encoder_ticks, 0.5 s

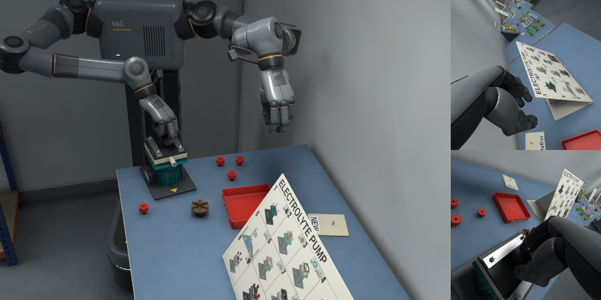R joints 79 44 -87 129 42 -61 69, 427 102 170, 2 -1 -100, 69 72 1, 25, tips 17 26 124, 25 67 125, 6 67 125, -14 43 56. L joints 57 74 -33 94 62 -86 47, 655 397 367, -1 0 -100, -94 -34 1, 24, tips 17 -26 124, 25 -67 124, 6 -67 124, -13 -41 66. Torso joints 683. Base. Camera 1760 263 1066, -82 1 -58, 0 100 2
2945,2548,1063,3520,2521,1351,2828,25,17,26,124,25,67,125,6,67,125,-14,43,56,2701,2895,1667,3123,2752,1071,2580,24,17,-26,124,25,-67,124,6,-67,124,-13,-41,66,683,0,0,2048

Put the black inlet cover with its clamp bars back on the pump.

2954,2560,1070,3523,2548,1374,2788,43,17,17,124,26,76,125,6,77,124,-14,40,62,2701,2896,1668,3123,2752,1071,2580,24,17,-26,124,26,-67,124,6,-67,124,-13,-41,66,683,0,0,2048
